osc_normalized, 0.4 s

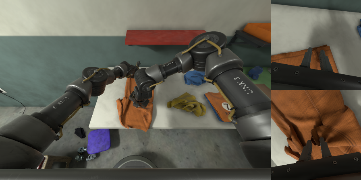R 487 -10 841, 30 12 -95, -47 -84 -26, 24. L 766 -91 835, 49 -53 -69, -53 -81 24, 23. Base. Head 0 49. Camera 129 0 1395, 66 0 -75, 0 -100 0

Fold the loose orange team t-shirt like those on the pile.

[-0.081, 0.030, 0.241, -0.048, -0.023, 0.168, 0.56, 0.011, 0.119, 0.266, 0.111, 0.063, 0.238, 0.50, 0.000, 0.000, 0.000, 0.000, 0.000]
